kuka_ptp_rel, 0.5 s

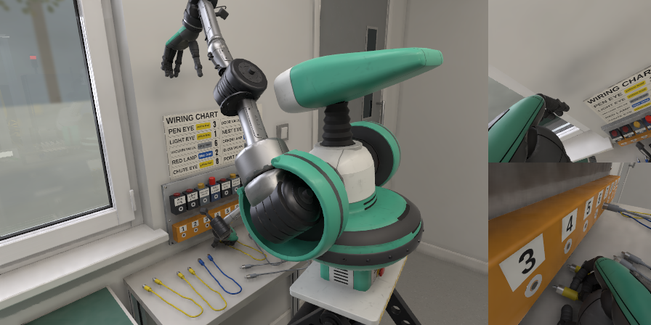R joints 74 17 -113 67 -141 82 -6, 584 -175 -3, 53 -1 -85, 0 -100 1, 12, tips 18 28 106, 17 66 108, 6 43 74, -10 40 66, -21 39 59. L joints 142 -17 -85 9 -90 100 -154, 515 -20 690, 3 0 -100, -100 0 -3, 96, tips 15 12 123, 21 -106 124, 4 -106 125, -13 -107 122, -28 -104 102. Torso joints 319. Base. Camera -227 649 666, 60 -75 -27, -79 -61 -5

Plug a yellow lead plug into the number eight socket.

R: PTP_REL {A1 0.08, A2 0.39, A3 -0.07, A4 0.37, A5 -0.07, A6 -0.06, A7 0.05}
R: GRIP(6.0)
R: SET_thumb({thumb_x 0.5, thumb_y 4.4, thumb_z 0.2})
R: SET_index({index_x 0.4, index_y -1.1, index_z -0.9})
L: PTP_REL {A1 0.05, A2 -0.40, A3 -0.02, A4 -0.77, A5 -0.02, A6 0.01, A7 -0.37}
